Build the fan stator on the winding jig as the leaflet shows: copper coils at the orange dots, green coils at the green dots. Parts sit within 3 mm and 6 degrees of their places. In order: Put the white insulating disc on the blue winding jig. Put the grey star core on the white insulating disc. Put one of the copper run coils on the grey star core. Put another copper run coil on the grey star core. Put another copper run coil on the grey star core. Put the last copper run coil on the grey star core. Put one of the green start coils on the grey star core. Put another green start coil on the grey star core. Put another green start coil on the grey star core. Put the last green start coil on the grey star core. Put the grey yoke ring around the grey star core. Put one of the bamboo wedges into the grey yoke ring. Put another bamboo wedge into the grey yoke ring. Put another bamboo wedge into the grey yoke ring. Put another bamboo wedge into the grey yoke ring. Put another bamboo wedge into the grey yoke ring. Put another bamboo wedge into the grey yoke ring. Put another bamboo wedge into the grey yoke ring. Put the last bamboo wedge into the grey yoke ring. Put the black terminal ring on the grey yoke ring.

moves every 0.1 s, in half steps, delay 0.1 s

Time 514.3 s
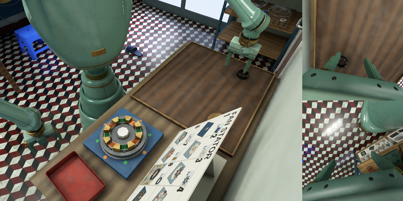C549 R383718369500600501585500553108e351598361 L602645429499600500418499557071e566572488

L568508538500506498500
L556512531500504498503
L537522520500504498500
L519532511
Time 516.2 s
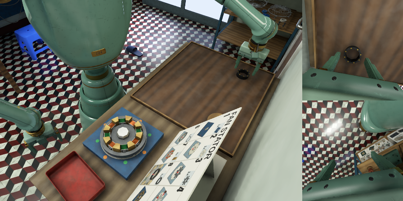C549 R383718369500600501585500553108e351598361 L616658437500600500420500561074e565579482

L500516502
L498516500
L498512500
L500508502
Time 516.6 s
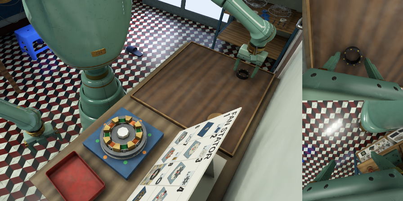C549 R383718369500600501585500553108e351598361 L615662437500600500420499561074e565581481

L500504502
hold
hold
L500498500500500500490
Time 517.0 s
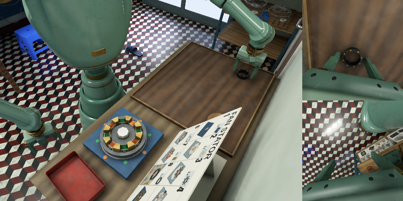C549 R383718369500600501585500553108e351598361 L615663437500600500420500561074e565582481

hold
hold
L500500500
L500500500500500500492
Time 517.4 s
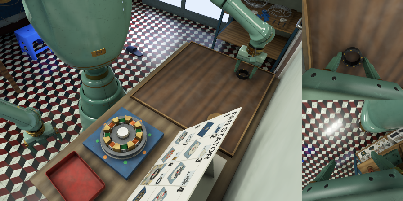C549 R383718369500600501585500553108e351598361 L615663437500600500420500561064e565582481

hold
hold
L500498500500500500490
hold
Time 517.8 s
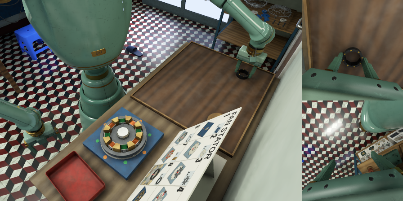C549 R383718369500600501585500553108e351598361 L616663437500600500420499561057e565582481

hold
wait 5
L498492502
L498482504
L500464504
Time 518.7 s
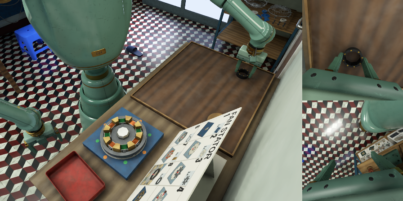C549 R383718369500600501585500553108e351598361 L615662437500600501420499561057e565581481

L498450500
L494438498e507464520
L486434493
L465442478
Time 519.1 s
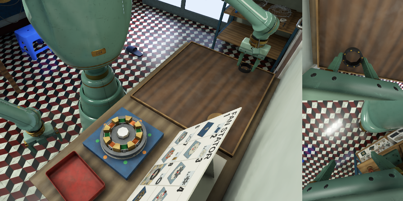C549 R383718369500600501585500553108e351598361 L614649436500600500420500561058e566574486

L438460462
L420482455
L412496453
L410502453
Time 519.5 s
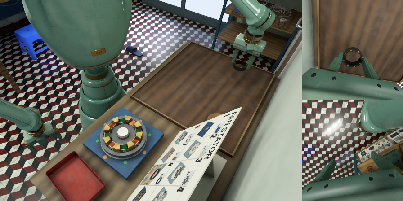C549 R383718369500600501585500553108e351598361 L602644429500600501420500561057e566571489

L409500451
L409500447
L409498447
L409498447
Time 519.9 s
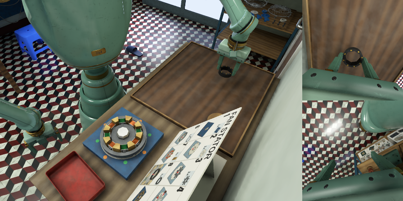C549 R383718369500600501585500553108e351598361 L580644417500600501420500561057e566574486

L409498449
L411500451
L411500449
L411498451e497514446
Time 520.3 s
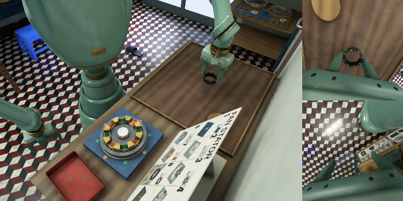C549 R383718369500600501585500553108e351598361 L564644407500600500420500560057e566577479

L408496453500500502500
L407496451
L409498447
L413498445
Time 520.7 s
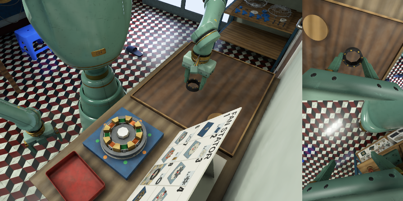C549 R383718369500600501585500553108e351598361 L542643395499600501420499560057e564582463

L413496441
L415496439
L417496441
L415496441
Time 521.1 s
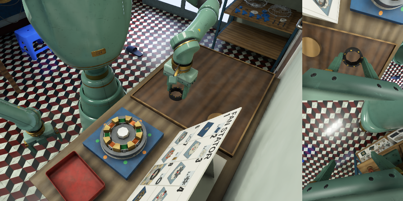C549 R383718369500600501585500553108e351598361 L524643382499600501420499560057e557584446

L413500443
L415500441
L417500441
L417498437
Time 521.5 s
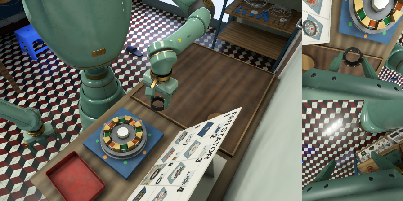C549 R383718369500600501585500553108e351598361 L506643369499600501420499560057e546585429

L419498435
L423500438
L433500442
L443498451
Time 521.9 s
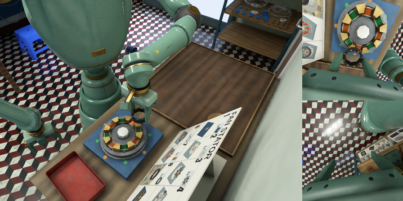C549 R383718369500600501585500553108e351598361 L492643358499600501420499560057e535585418

L450496461
L460498470
L467502474
L479510483
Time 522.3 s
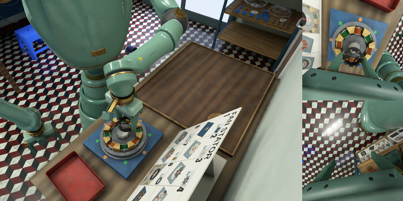C549 R383718369500600501585500553108e351598361 L481643349499600501420499561057e520584409

L488516491
L496516498
L498512498
L500506500
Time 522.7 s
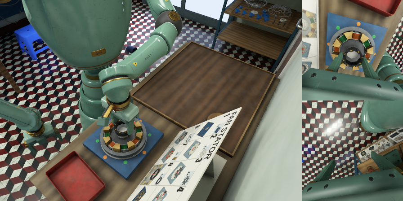C549 R383718369500600501585500553108e351598361 L480646347499600501420499560057e518585408

hold
hold
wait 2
L498500500
L498500498
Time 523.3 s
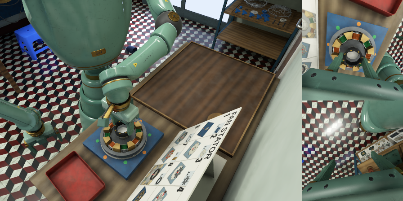C549 R383718369500600501585500553108e351598361 L480647347499600500420499561057e517586408

L498502496
L498502496
L498504498
L500504500
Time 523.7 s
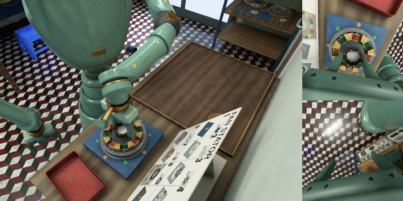C549 R383718369500600501585500553108e351598361 L479647347499600501420499561057e516586408

L500506502
hold
L500504502
hold
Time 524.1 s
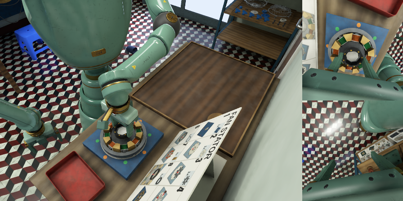C549 R383718369500600501585500553108e351598361 L479648347499600500420499561057e516586408

hold
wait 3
L502498500
L502500498
hold
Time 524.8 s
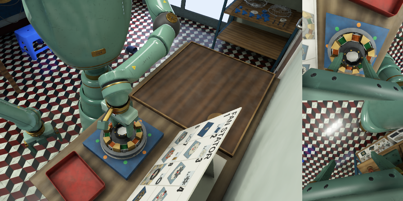C549 R383718369500600501585500553108e351598361 L479649347499600500420499561057e516587408

L500502500
L500502502
L500504502
hold
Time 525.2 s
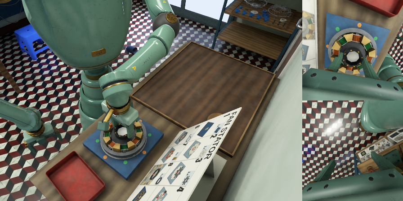C549 R383718369500600501585500553108e351598361 L479649346499600500420499561057e516587408

L500502500
L500504500
L500506500
L500504500
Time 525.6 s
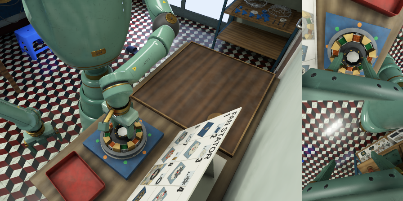C549 R383718369500600501585500553108e351598361 L479650346499600501420499561057e515587408

L500504500
L502504500
L502504500
hold
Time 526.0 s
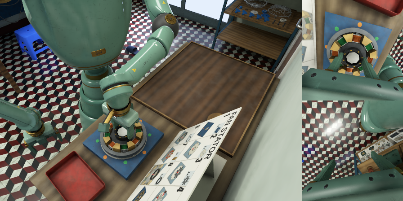C549 R383718369500600501585500553108e351598361 L479651346499600501420499561057e515588409

L500502500
L500502500
hold
hold
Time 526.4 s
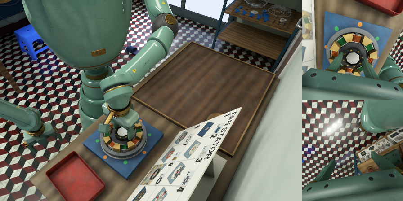C549 R383718369500600501585500553108e351598361 L480652346499600501420499560057e515588409

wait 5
L500502500
hold
L500504500
hold
L500506500
hold
L500506502
L500500500500500500500
hold
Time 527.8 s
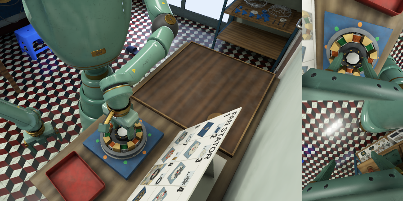C549 R383718369500600501585500553108e351598361 L479652346500600500420500560057e515588409

hold
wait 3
L500500500500500500514
L500500500500500500507
hold
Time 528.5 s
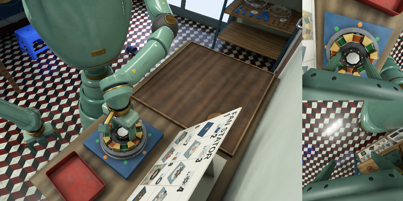C549 R383718369500600501585500553108e351598361 L480652346500600500420500560064e515588409

hold
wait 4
L500496500
L500490500
L500484500
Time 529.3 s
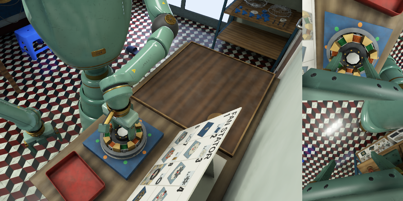C549 R383718369500600501585500553108e351598361 L479652346500600500420499560064e515588408

L502482500
L502478500
L500476502
L500470504
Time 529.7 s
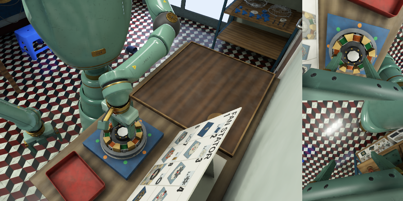C549 R383718369500600501585500553108e351598361 L480647346500600500420500560064e516586408

L498460504
L504448508500500500507
L511438515
L523432525500500500513
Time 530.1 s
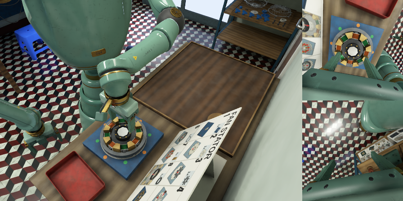C549 R383718369500600501585500553108e351598361 L480638347500600500420500560071e519583408

L530430538
L531436546502500500511
L529442546
L528448542502500500508
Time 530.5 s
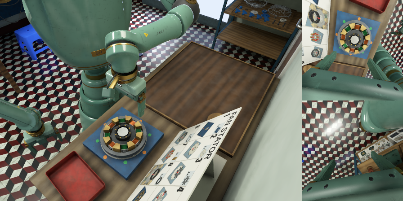C549 R383718369500600501585500553108e351598361 L486624355500600499420500560095e530575411

L526454538
L522460533502500500505
L519468527
L513476521
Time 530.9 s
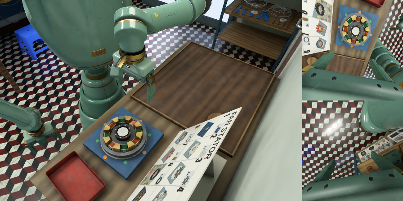C549 R383718369500600501585500553108e351598361 L491615363500600499420500560108e539568415

L509484515
L506490508
hold
hold
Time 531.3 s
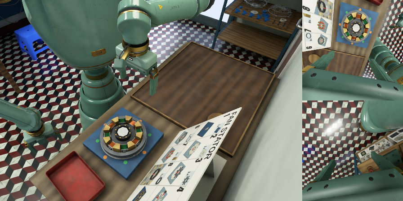C549 R383718369500600501585500553108e351598361 L493612365499600500420500560108e542565417

hold
hold
hold
hold
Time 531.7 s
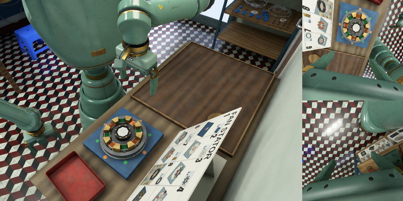C549 R383718369500600501585500553108e351598361 L493612365499600500420500560108e542565417

hold
hold
hold
hold
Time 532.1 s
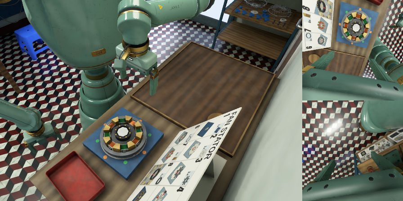C549 R383718369500600501585500553108e351598361 L493612365499600500420500560108e542565417

done
